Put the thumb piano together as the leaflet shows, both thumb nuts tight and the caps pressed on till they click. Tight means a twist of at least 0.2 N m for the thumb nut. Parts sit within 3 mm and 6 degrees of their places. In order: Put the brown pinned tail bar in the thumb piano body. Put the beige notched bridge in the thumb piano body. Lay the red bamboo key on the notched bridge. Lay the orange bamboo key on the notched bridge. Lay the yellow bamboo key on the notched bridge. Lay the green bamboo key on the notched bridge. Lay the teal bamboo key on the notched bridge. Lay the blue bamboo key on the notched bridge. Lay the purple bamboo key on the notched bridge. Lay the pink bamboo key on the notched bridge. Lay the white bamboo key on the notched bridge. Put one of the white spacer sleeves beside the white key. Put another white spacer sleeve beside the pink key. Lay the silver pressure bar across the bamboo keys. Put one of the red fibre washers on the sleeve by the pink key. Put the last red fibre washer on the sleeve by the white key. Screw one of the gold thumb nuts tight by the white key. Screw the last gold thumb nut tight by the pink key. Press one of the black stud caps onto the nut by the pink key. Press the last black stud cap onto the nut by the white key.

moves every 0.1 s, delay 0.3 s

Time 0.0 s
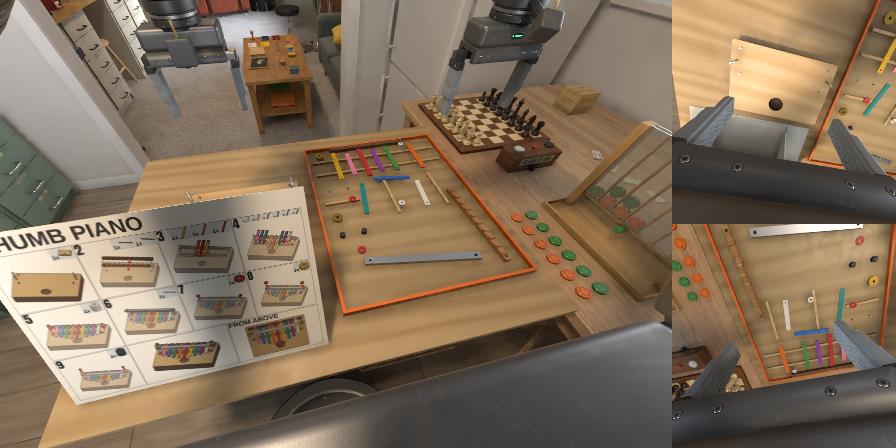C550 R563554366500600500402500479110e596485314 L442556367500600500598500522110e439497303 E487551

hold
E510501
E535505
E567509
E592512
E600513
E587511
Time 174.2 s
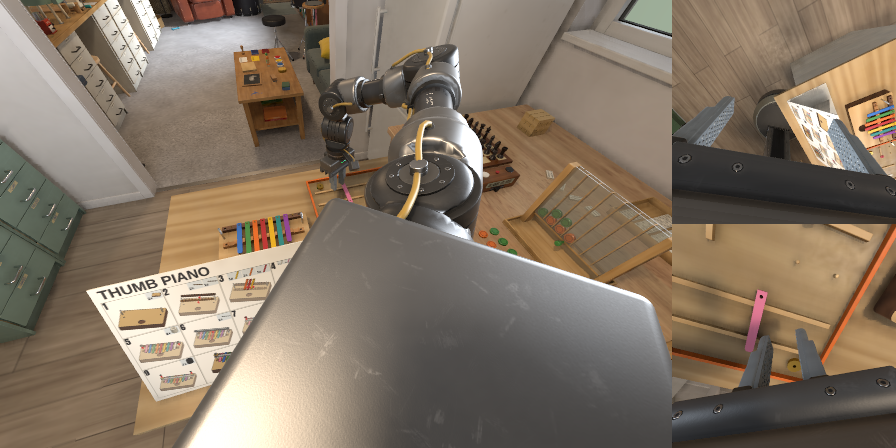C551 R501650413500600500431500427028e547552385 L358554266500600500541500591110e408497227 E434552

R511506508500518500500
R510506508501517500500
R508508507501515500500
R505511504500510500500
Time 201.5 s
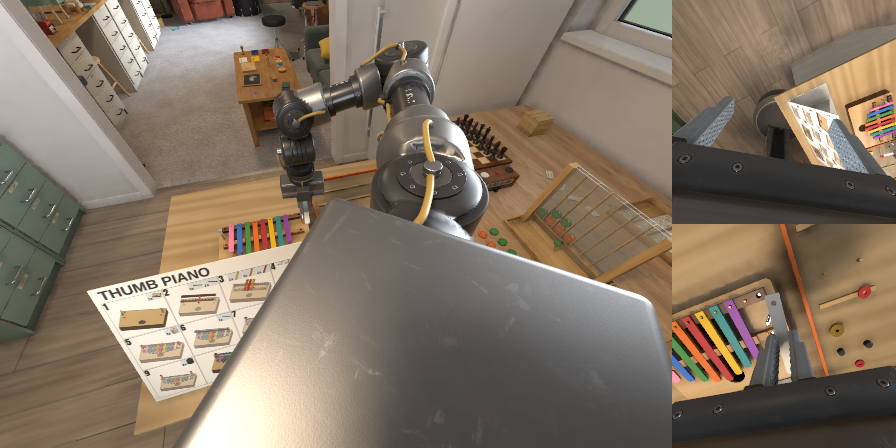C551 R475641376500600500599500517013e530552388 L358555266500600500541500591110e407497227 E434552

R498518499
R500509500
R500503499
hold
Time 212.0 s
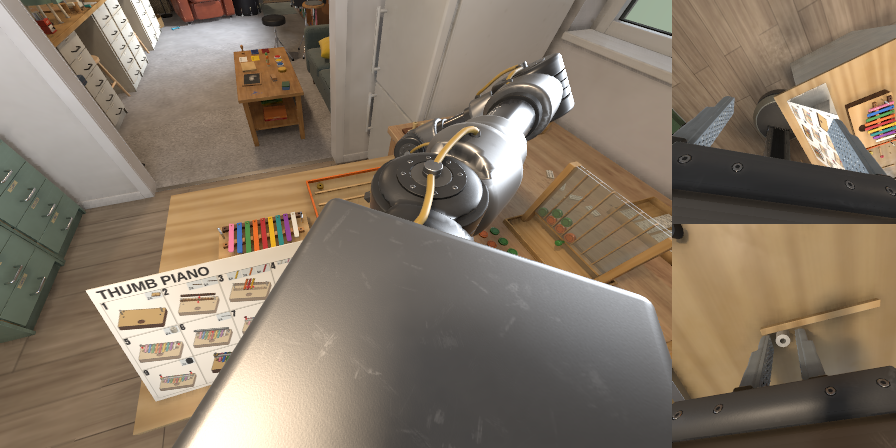C551 R544664379500600500476500597027e585550364 L358554266500600500541500591110e408496227 E434552

hold
hold
R500499500500500500473
hold
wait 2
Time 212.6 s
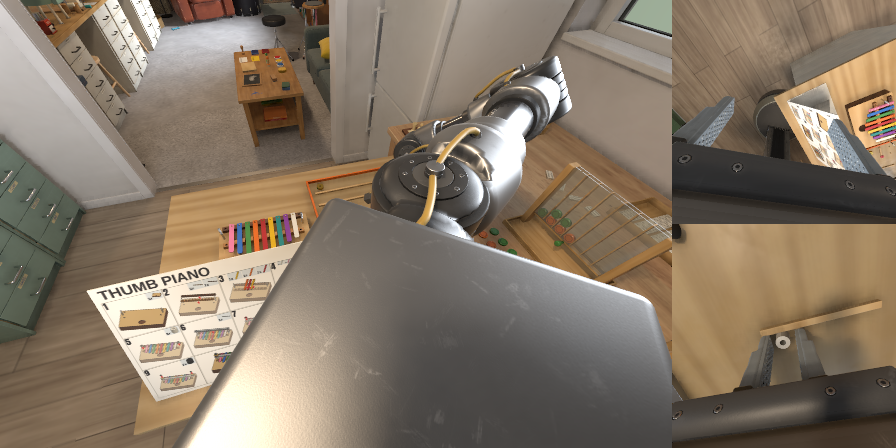C551 R544665379500600500476500597027e585551365 L358555266500600500541500591110e408497227 E434552

hold
hold
R500490500
R498479499
R492470499
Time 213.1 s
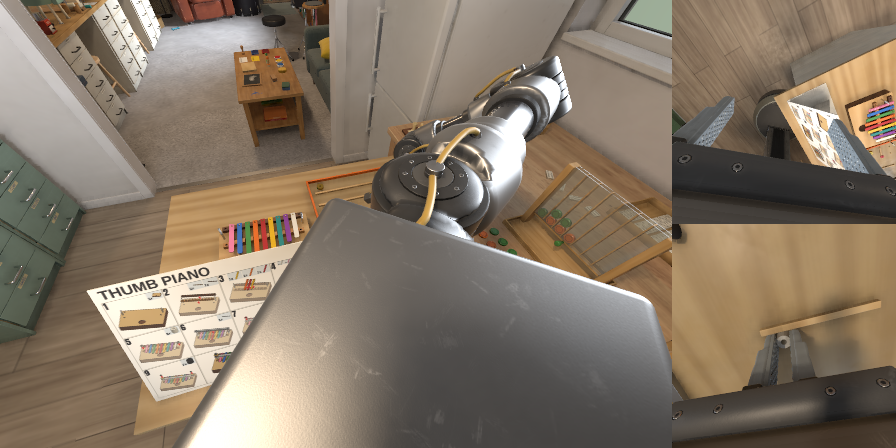C551 R544665379500600500476500597015e585551365 L358555266500600500541500591110e408497227 E434552

R483466498e501494499
R471471499e490498509
R461479500e479502519
R455485501e470503525
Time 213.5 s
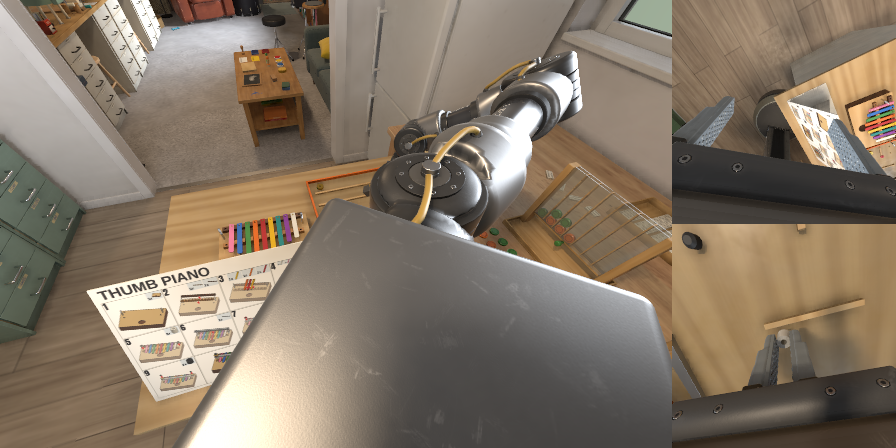C551 R542656379500600500476500597015e587548363 L358555266500600500541500591110e408497227 E434552

R455486501e467504525
R456486500e466503524
R456486499e464503523
R456486499e462503521
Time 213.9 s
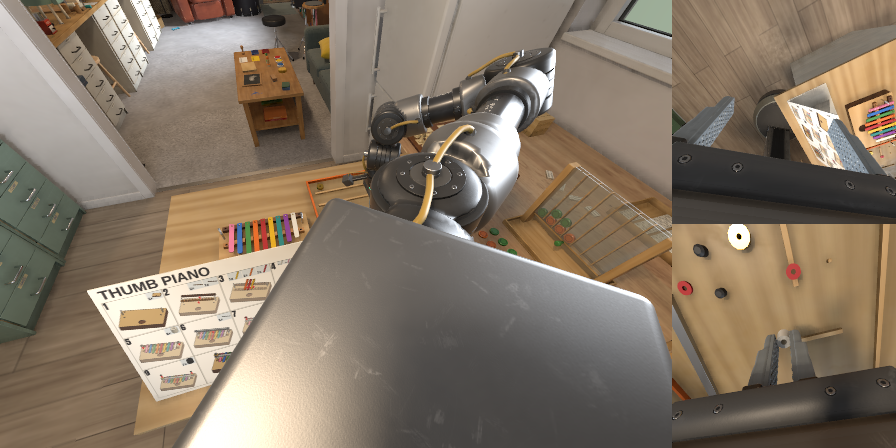C551 R526647379500600500476500597015e580549369 L358555266500600500541500591110e408497226 E434552

R455486499
R455487499
R455488499
R454490499
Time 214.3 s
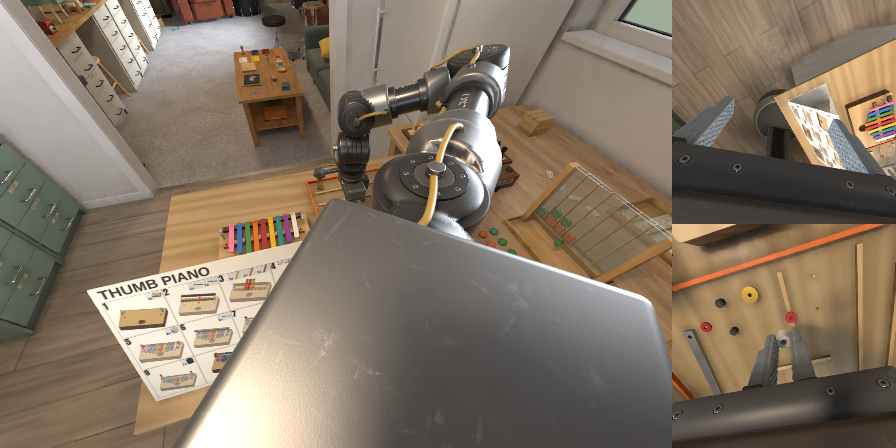C551 R508641379500600500476500597015e565550378 L358555266500600500541500591110e408497227 E434552

R454493500500499500500
R457498501
R462501502
R472502502
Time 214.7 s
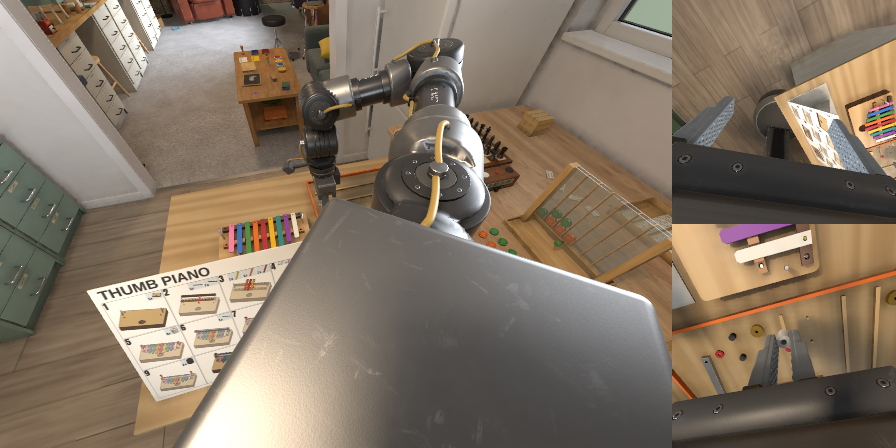C551 R489637379500600500476500597015e547550385 L358555266500600500541500591110e408497227 E434552

R480500501
R490499500
hold
hold
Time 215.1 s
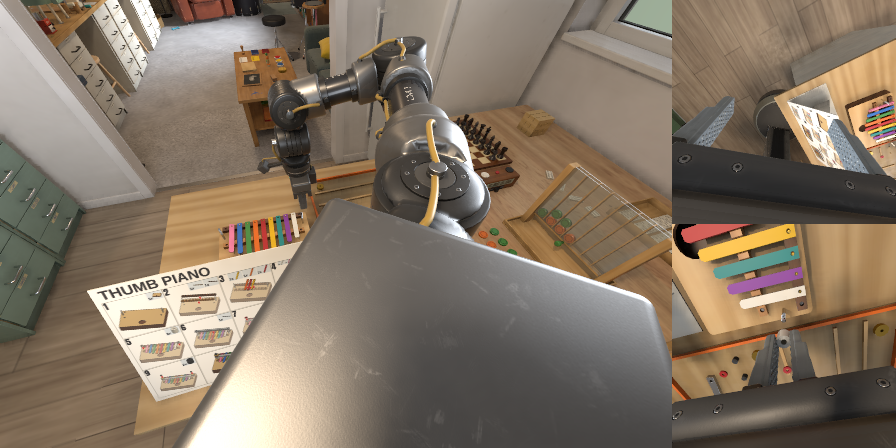C551 R474637379501600500476500597015e531550388 L358555266500600500541500591110e408497227 E434552

R501500500500499500500
hold
hold
R500504500
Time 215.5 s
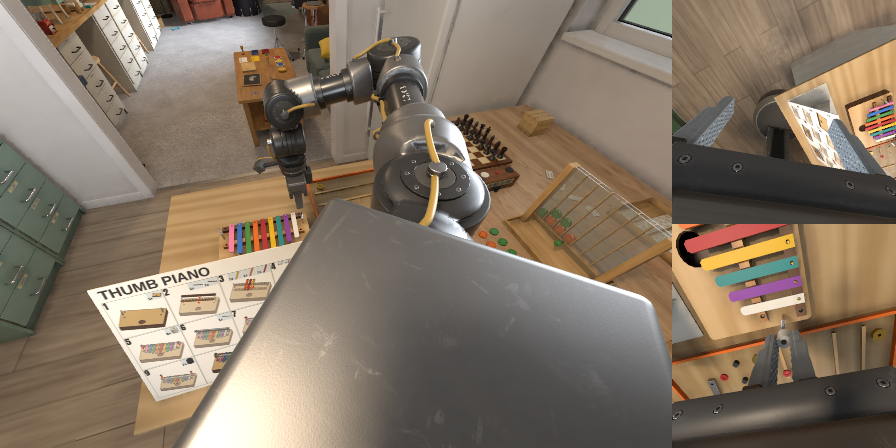C551 R473637379500600500475500597015e529550389 L358555266500600500541500591110e408497227 E434552

R500509500
R501511499
R501511500
R501509500
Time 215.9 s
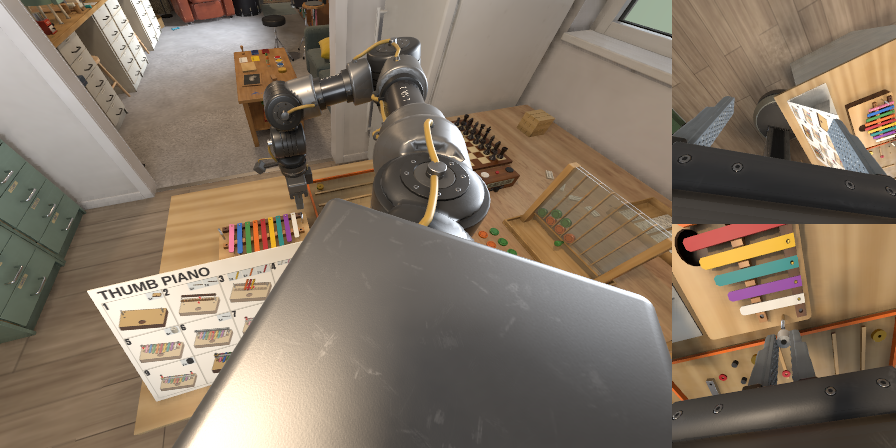C551 R473638380500600500475500597015e529550389 L358555266500600500541500591110e408497227 E434552

R500506500500500501500
hold
hold
hold
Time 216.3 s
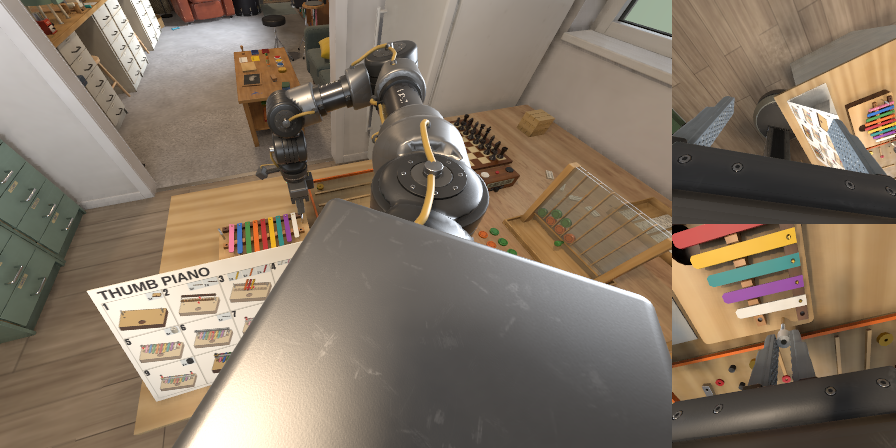C551 R473642379500600500475500597015e528552389 L358555266500600500541500591110e408497227 E434552

R500501499
hold
R501502499
R501502499
R500503499
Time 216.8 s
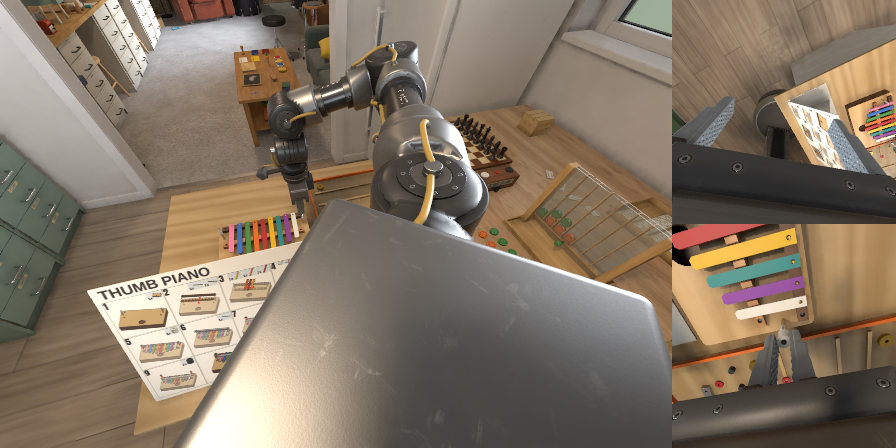C551 R473643379500600500475500597015e528552389 L358555266500600500541500591110e408497227 E434552

R500503499
R500503500
R501502500
R500502500
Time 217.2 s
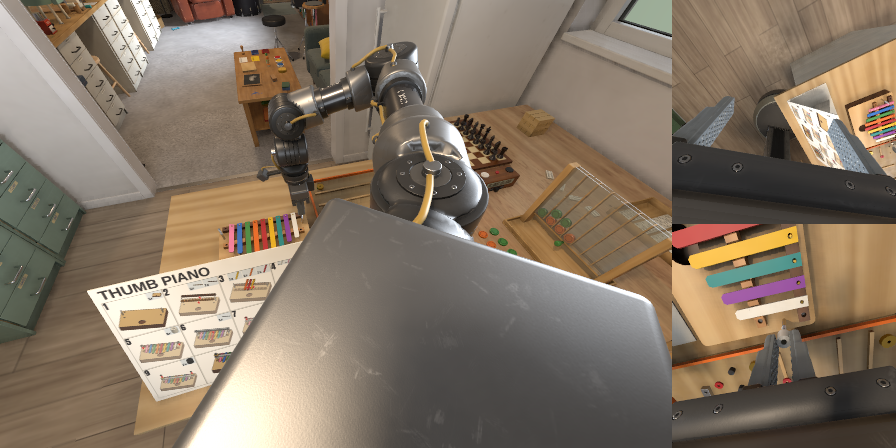C551 R473644379500600500475500597015e528552389 L358555266500600500541500591110e408497227 E434552

hold
R500501500
R500501500
hold
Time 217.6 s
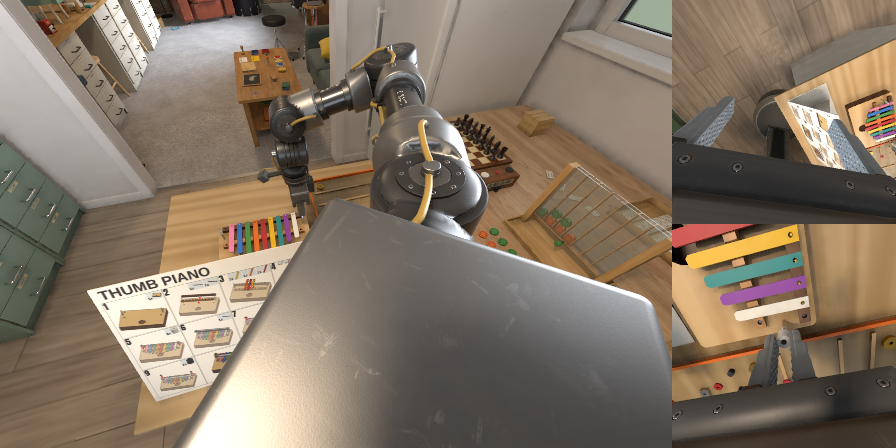C551 R473645379500600500475500597015e528553389 L358555266500600500541500591110e408497227 E434552

hold
hold
R500502499
R500506500
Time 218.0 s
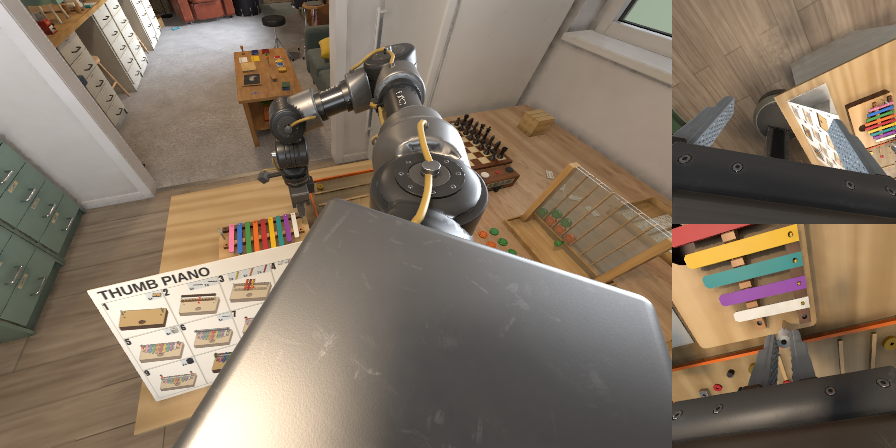C551 R473645379500600500475500597015e528553389 L358555266500600500541500591110e408497227 E434552

R500510500
R500512500
R500513500
R500512500
R500511499
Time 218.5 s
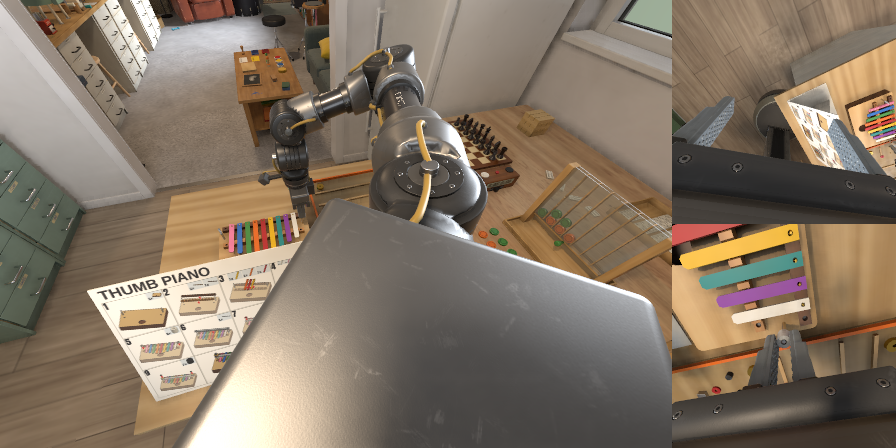C551 R473648379500600500475500597015e527554389 L358555266500600500541500591110e408497227 E434552

R500510500
R501508500
R501505500
R500503500
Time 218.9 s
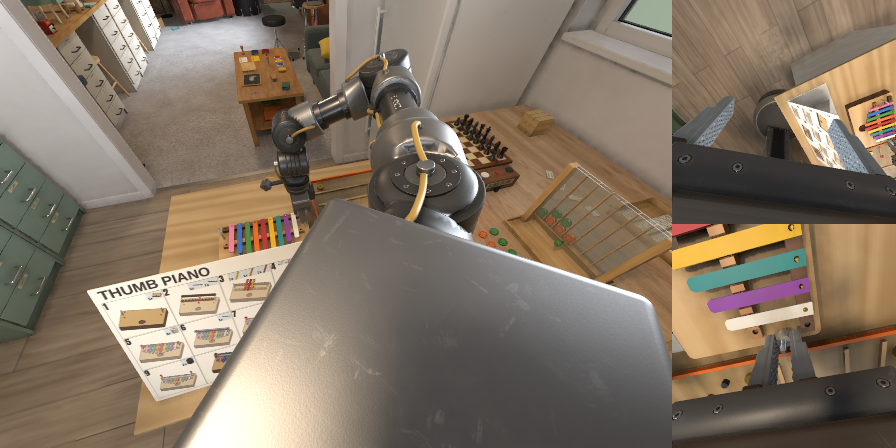C551 R473653379500600500475500597015e526556388 L358555266500600500541500591110e408497227 E434552

hold
hold
hold
R501499499500500500514
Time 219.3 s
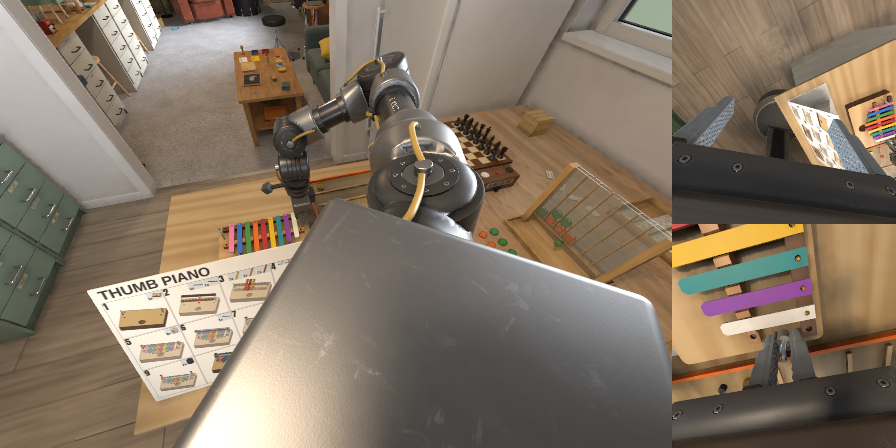C551 R473655379500600500475500597015e526557388 L358555266500600500541500591110e408497227 E434552

R501499499500500500506
hold
R500500500
hold
hold
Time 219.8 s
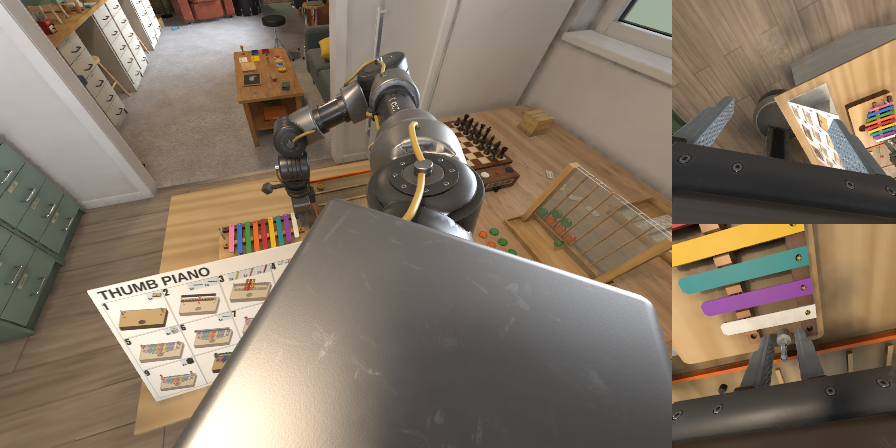C551 R473655379500600500475500597029e526557388 L358555266500600500541500591110e408497227 E434552

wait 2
R500495500
R500489500
R500482500
R500478500
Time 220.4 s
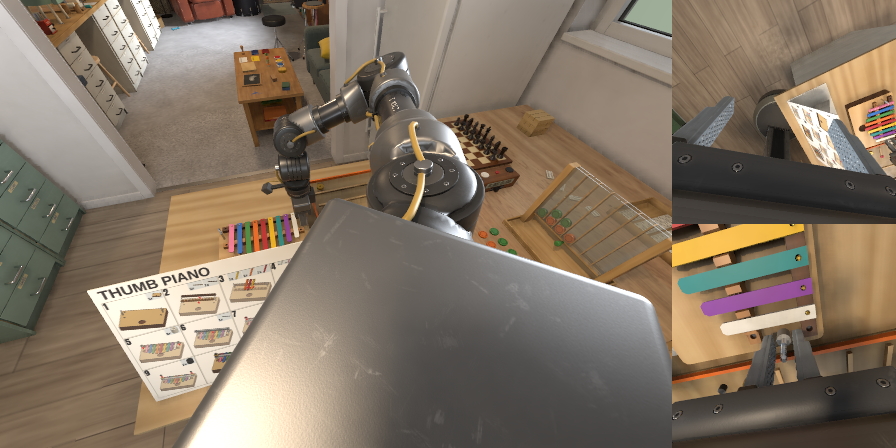C551 R473655379500600500475500597021e526557388 L358555266500600500541500591110e408497227 E434552

R500479500
R500481499
R500486499
R500491500
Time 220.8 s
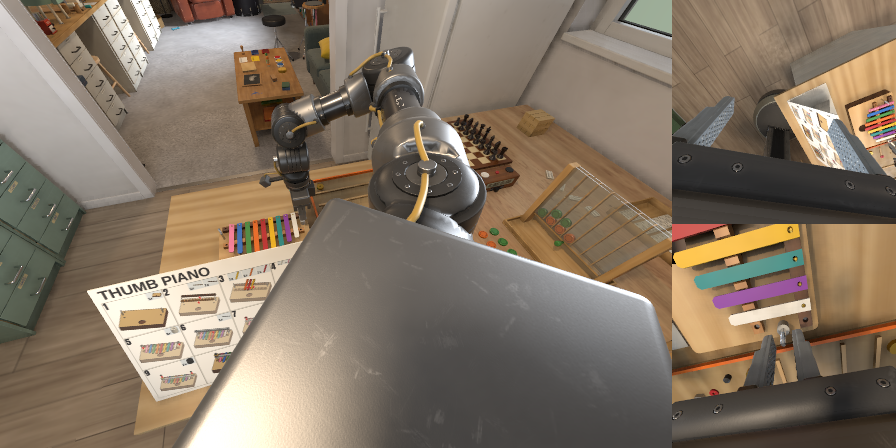C551 R473648379499600500475500597021e528555388 L358555266500600500541500591110e408497227 E434552

R500496500
hold
hold
hold
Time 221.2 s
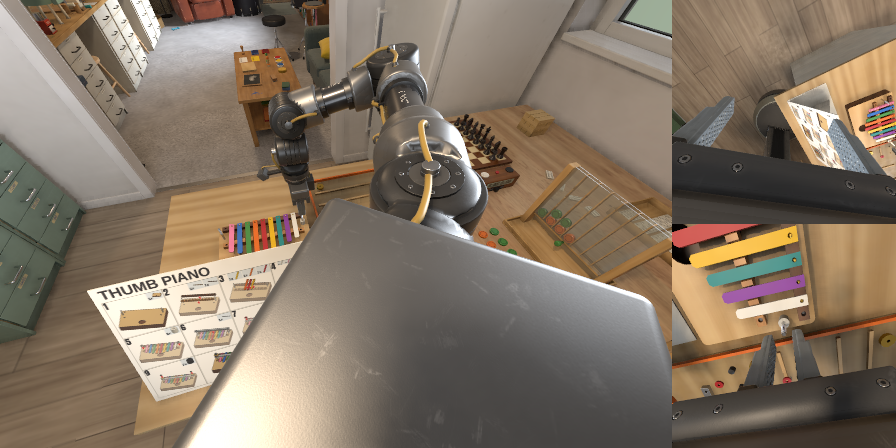C551 R473643379499600500475500597021e529553389 L358555266500600500541500591110e408497227 E434552

R505498505500504500500
R510497510500509500500
R516496516500514500500
R521496519500517500500
R523498522500518500500
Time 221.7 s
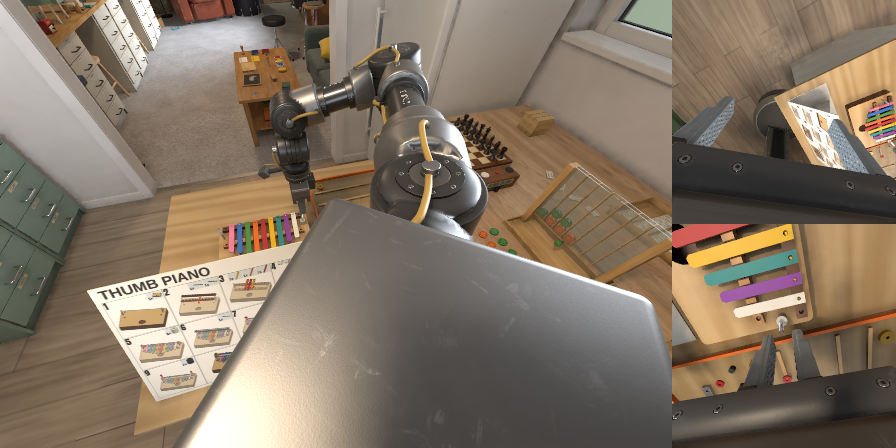C551 R474642380500600500477500597021e530552389 L358555266500600500541500591110e408497227 E434552

R523501522500518500500
R524503522500518500500
R525504521500518500500
R524504522501518500500
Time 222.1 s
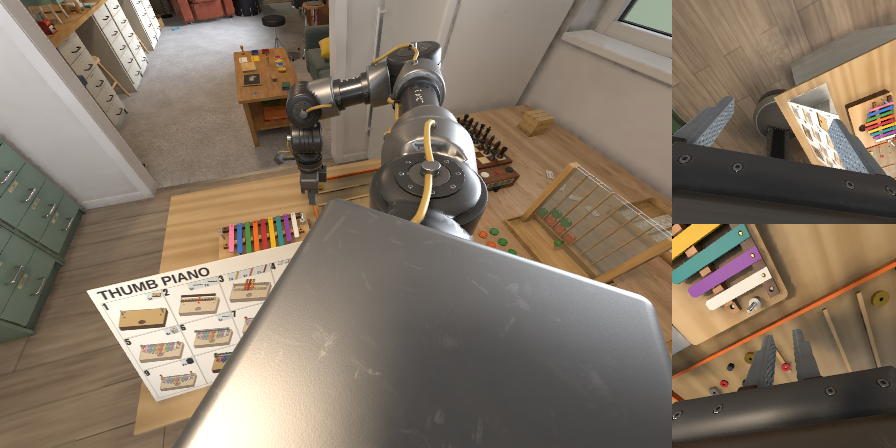C551 R483641389500600500503500600021e538551387 L358555266500600500541500591110e408497227 E434552

R523504522501518500500
R524504522500519499500
R524504522500519500500
R524504522500518500500
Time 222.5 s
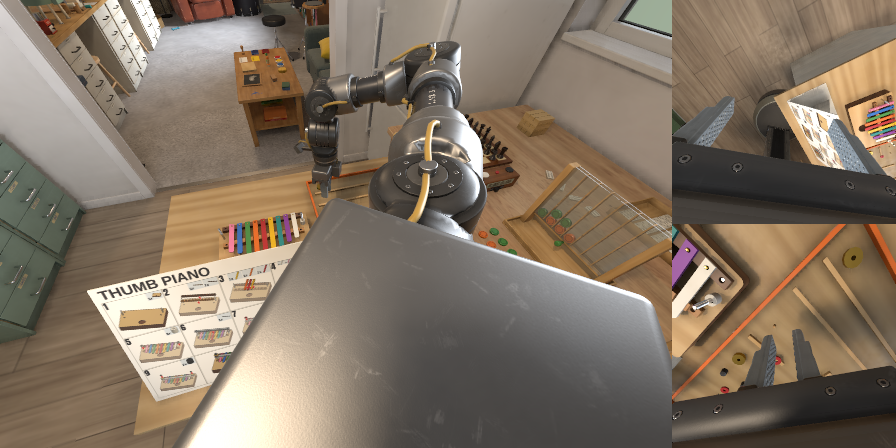C551 R493643398500600500529500596021e547551385 L358555266500600500541500591110e408497227 E434552

R524504522500518500500
R524504521500518500500
R525503521501518500500
R524503521501518500500
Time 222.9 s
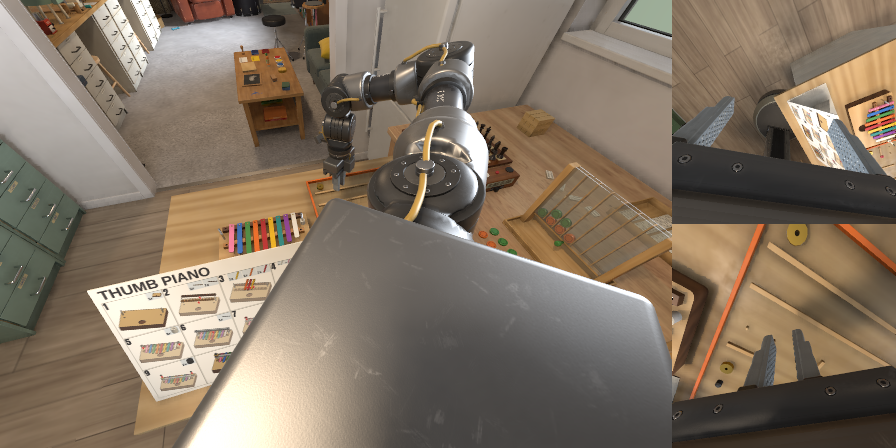C551 R503645408500600500554500584021e552550384 L358555266500600500541500591110e408497227 E434552

R524503521501519500505
R524504521500518500500
R525504521500518500503
R524504520500518499500
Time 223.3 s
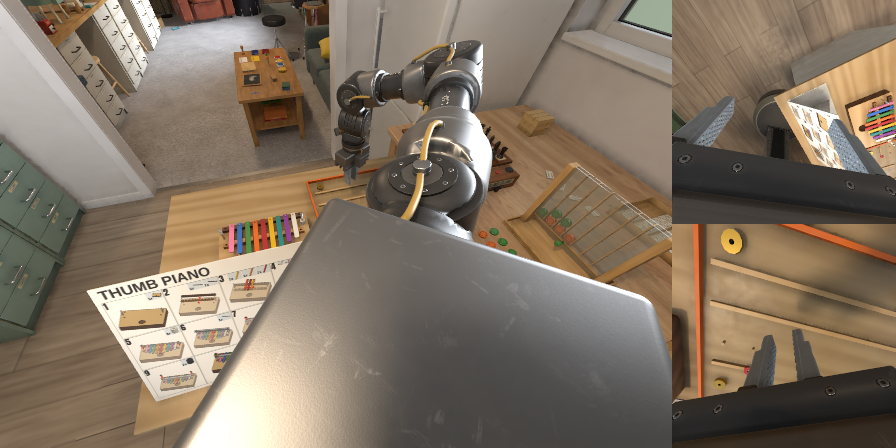C551 R513646417500600500574500567021e556550383 L358555266500600500541500591110e408497227 E434552

R524504519500518499500
R523504518501518500500
R524504518501519500500
R524504518500519500500
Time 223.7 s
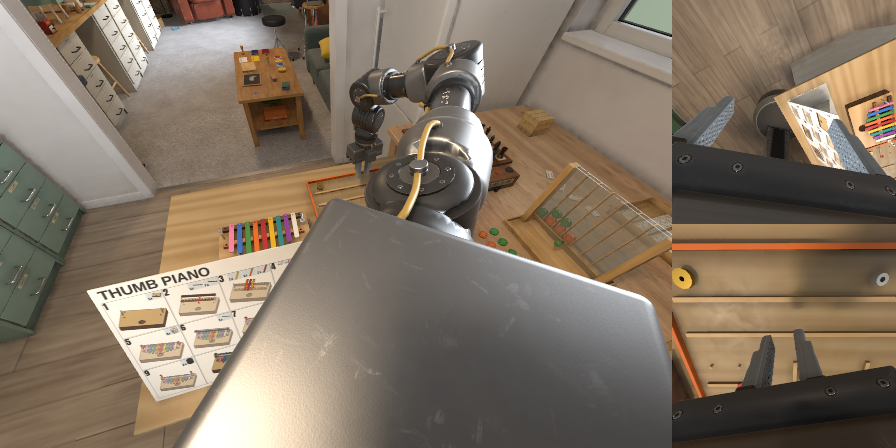C551 R524648425500600500589500545024e556550382 L358555266500600500541500591110e408497227 E434552

R524504519500518500504
R524503520501518500500
R524503520501518499505
R524503520500518499500
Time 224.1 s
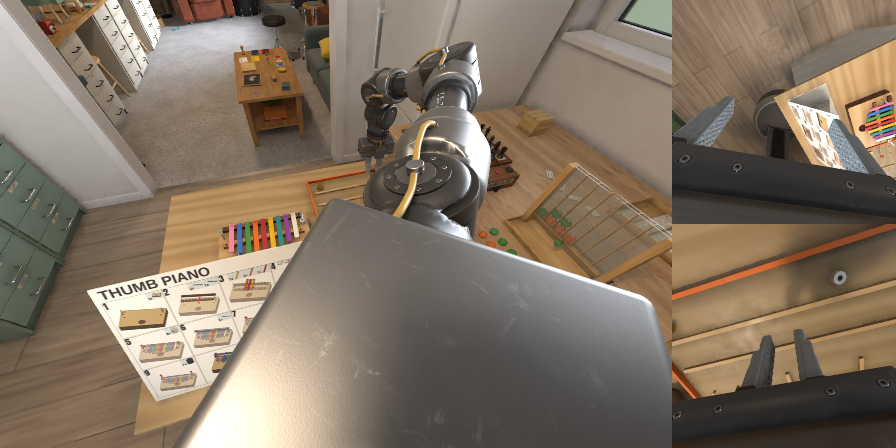C551 R534650433500600500598500519024e555551383 L358555266500600500541500591110e408497227 E434552

R523505519500518500500
R522507518501517500500e479513505
R519509515501515499500e480516503
R511511510500509500500e485517501
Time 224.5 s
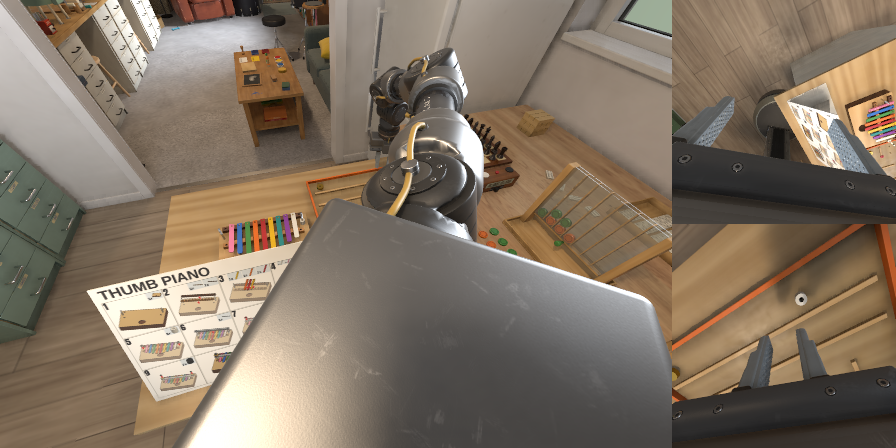C551 R544651442500600500600500493029e549554385 L358555266500600500541500591110e408497227 E434552

R505514504500503500500e492514500
R501509501e498507499
hold
hold
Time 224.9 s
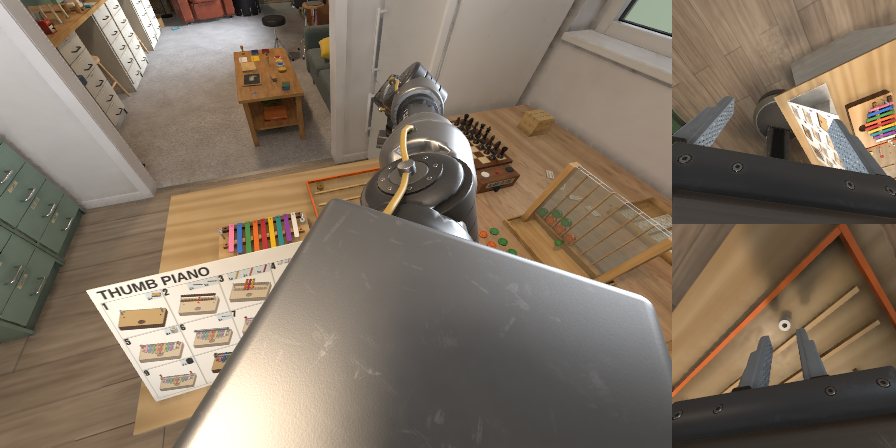C551 R550655447500600500597500476029e541561386 L358554266500600500541500591110e408496227 E434552

hold
hold
hold
R501503500
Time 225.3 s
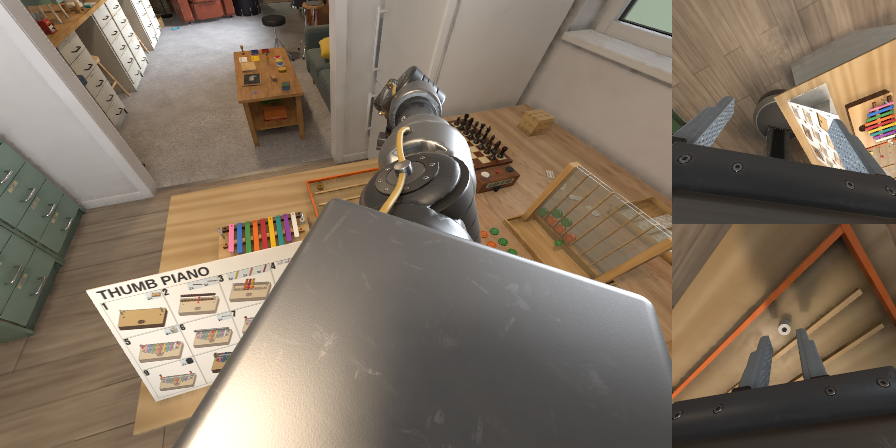C551 R550657447500600500597500476029e540563386 L358554266500600500541500591110e408497227 E434552

R501507500500500500503
R501510501
R501511501
R500511501500501500495
R500510501
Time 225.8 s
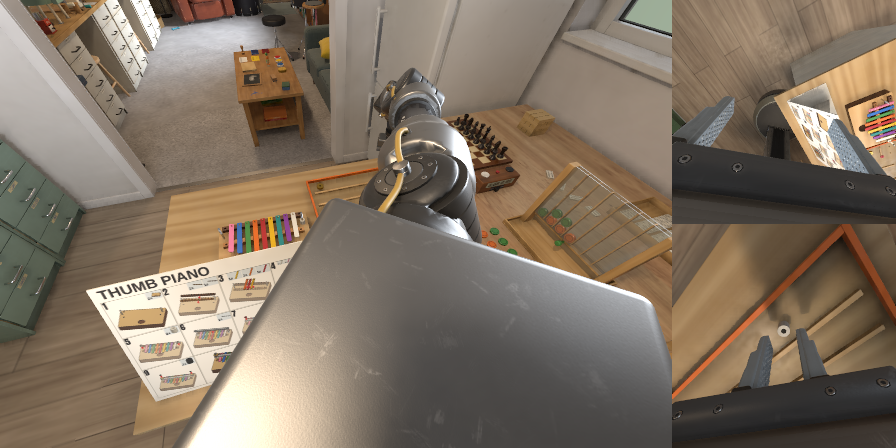C551 R551658447500600500597500476029e540564386 L358554266500600500541500591110e408496227 E434552

R500508500
R500506500
hold
hold
